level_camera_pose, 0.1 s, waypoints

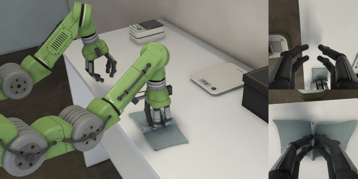R 30 682 883, 0 100 0, -41 0 91, 0, tips 18 -5 148, 18 10 147, -18 8 147, -18 -8 147. L -157 603 1105, 19 98 9, 88 -21 43, 25, tips 19 20 147, 18 -20 146, -18 -20 147, -18 20 147. Camera 1599, -4 52 85, 100 7 0
R508671471500600500459500591000t500500500i500500500m500500500r500500500 L461651526519598509588479543025t500500500i500500500m500500500r500500500

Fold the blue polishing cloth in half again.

R506655474500600500459500591000t500513494i500483492m500484493r500516493 L461651526519598509588479543026t500501500i500499500r500501500
